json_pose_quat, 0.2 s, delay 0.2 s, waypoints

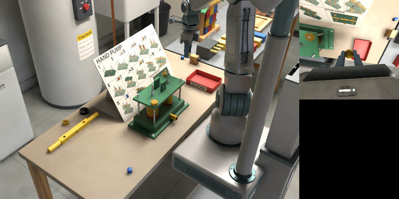R 405 -223 201, 1 0 -100, 29 -96 0, 25. Base. Camera -292 920 965, 49 -62 -61, -78 -63 0
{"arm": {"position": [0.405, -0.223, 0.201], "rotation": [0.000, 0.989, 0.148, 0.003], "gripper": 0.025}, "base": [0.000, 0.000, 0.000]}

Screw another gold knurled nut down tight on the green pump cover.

{"arm": {"position": [0.377, -0.156, 0.221], "rotation": [-0.001, 0.954, 0.298, 0.002], "gripper": 0.019}, "base": [0.000, 0.000, 0.001]}
